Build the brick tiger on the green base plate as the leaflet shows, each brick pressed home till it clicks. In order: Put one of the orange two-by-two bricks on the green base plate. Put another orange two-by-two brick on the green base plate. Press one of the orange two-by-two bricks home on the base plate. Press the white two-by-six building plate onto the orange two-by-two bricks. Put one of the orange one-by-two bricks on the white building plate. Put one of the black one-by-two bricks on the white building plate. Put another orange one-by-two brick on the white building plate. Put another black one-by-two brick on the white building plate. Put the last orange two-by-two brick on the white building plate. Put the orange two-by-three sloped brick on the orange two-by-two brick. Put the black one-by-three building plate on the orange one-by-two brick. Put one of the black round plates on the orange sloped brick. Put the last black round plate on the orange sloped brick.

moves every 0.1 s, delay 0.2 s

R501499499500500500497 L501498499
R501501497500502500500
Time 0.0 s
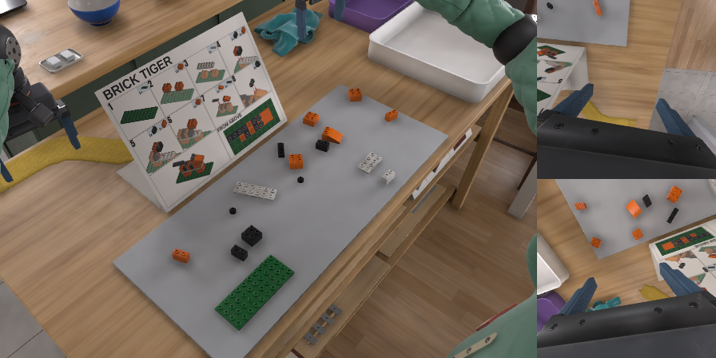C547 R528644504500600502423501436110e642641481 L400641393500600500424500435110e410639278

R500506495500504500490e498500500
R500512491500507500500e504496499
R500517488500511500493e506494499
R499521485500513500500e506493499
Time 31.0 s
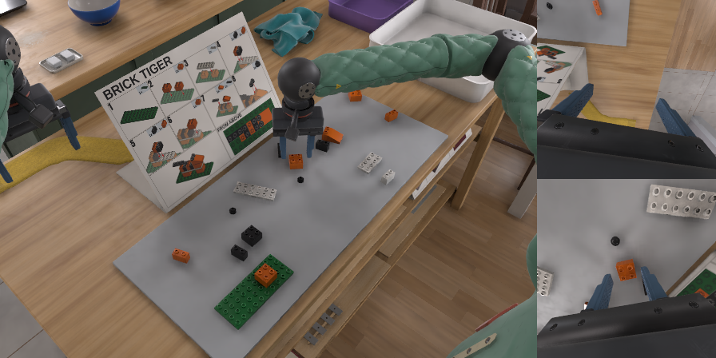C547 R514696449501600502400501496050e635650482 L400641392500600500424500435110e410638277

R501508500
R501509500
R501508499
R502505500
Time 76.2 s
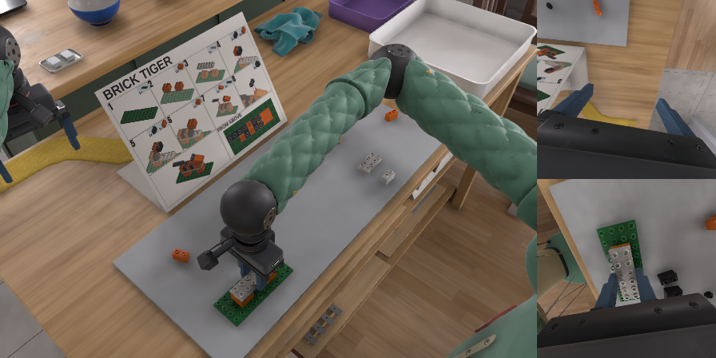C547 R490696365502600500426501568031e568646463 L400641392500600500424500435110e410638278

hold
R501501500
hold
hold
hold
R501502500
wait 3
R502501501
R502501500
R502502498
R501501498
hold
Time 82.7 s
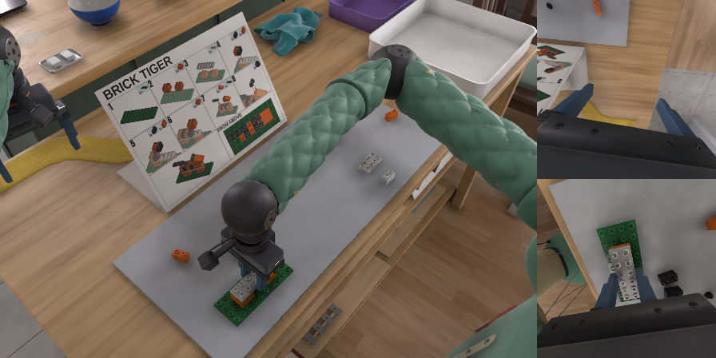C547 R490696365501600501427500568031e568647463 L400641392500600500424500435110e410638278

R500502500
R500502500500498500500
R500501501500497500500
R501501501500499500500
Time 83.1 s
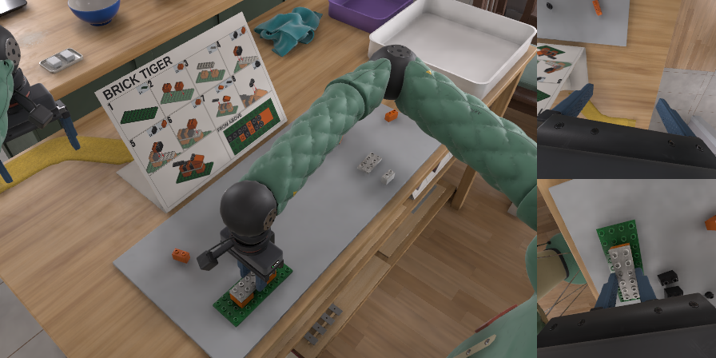C547 R490696365501600501426501567031e568647463 L400641392500600500424500435110e410638278

R503502501500502500500
R503502501500503500500
hold
R503501500500499500500
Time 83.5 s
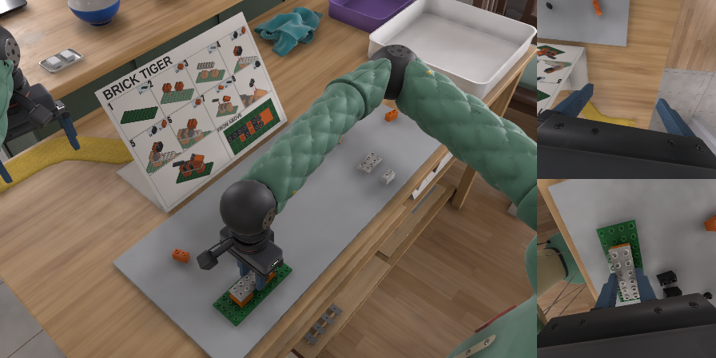C547 R490696365501600500427501568031e568647463 L400641392500600500424500435110e410638278

R504501499500498500500
R503502499500498500500
hold
R503502499500500500500
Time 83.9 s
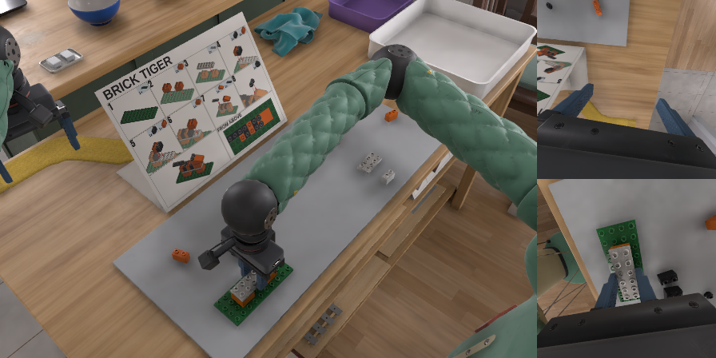C547 R491696365501600501426500567031e568647463 L400641392500600500424500435110e410638278

R502501498500501500500
R501502498500502499500
R501502498500502499500
R501501498500501500500
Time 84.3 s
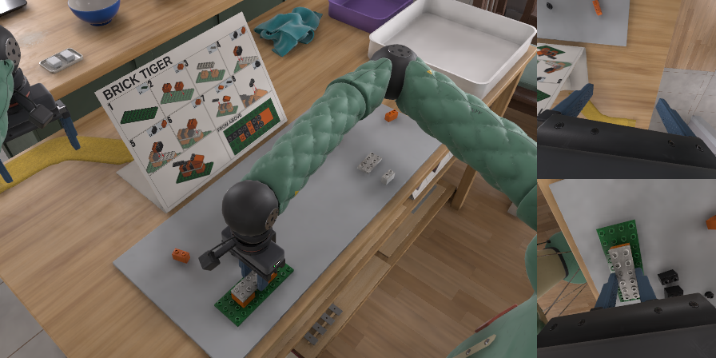C547 R491696365501600500426501568031e568647463 L400641392500600500424500435110e410638278

R500501499500498500500
R499502499500497500500
hold
R501502500500501500500
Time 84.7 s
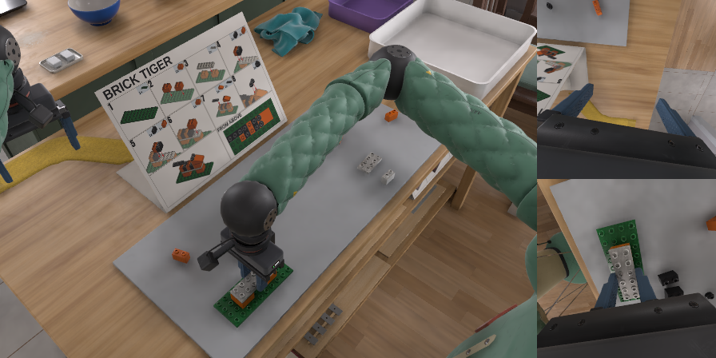C547 R490696364502600500426501567031e568647462 L400641392500600500424500435110e410638278

R501501501500503500500
hold
R502502501500500500500
R503502501500498500500
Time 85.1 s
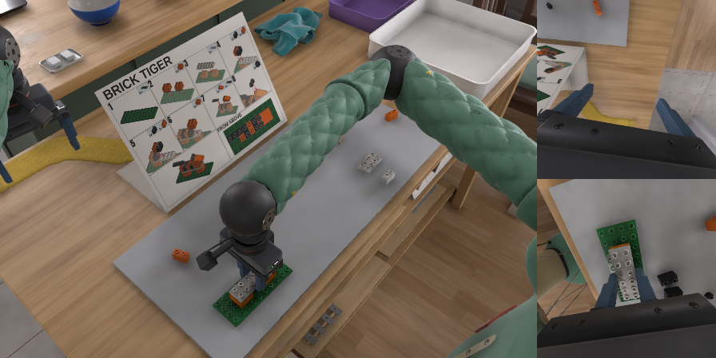C547 R490696365502600500427501568031e568647463 L400641392500600500424500435110e410638278

R503502501500497500500
R503501500500499500500
R502502499500502500500
R502502499500503500500
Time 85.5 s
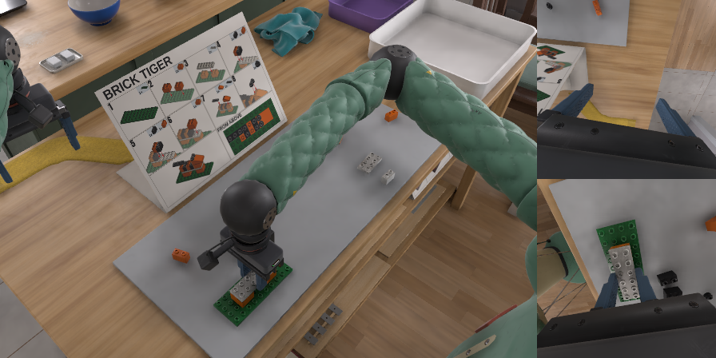C547 R490696365501600500425501567031e568647463 L400641392500600500424500435110e410638278

R501501500
R501501500
R501502499
R502502499500499500500
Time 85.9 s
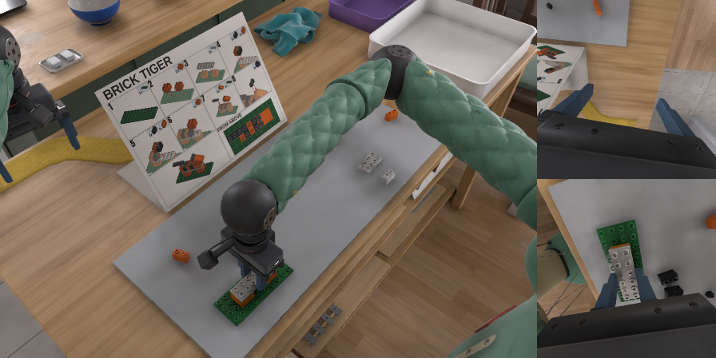C547 R490696365502600500427501568031e568647463 L400641392500600500424500435110e410638278

R501502499500497500500
R501501499500497500500
hold
R502502499
hold
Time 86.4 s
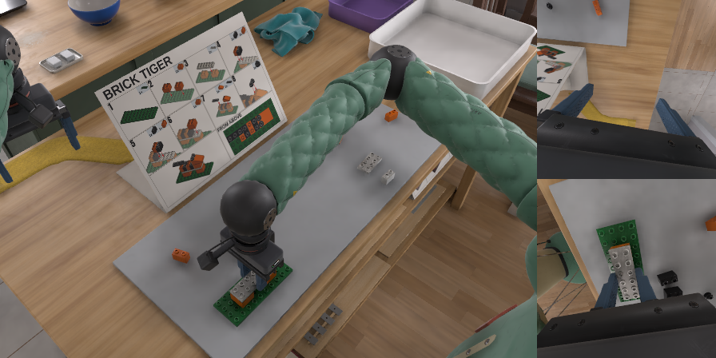C547 R490696365501600500425501567031e568647463 L400641392500600500424500435110e410638278

R501502499
R501501500500501500500
R502501500500503500500
R501502500
R501502500500500500500
R502502500500498500500
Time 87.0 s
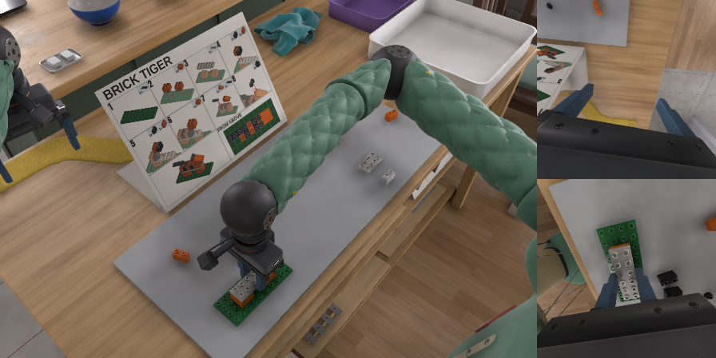C547 R490696365501600501427501568031e568647463 L400641392500600500424500435110e410638278

R502501501500497500500
hold
R502502500
R502502499500501500500
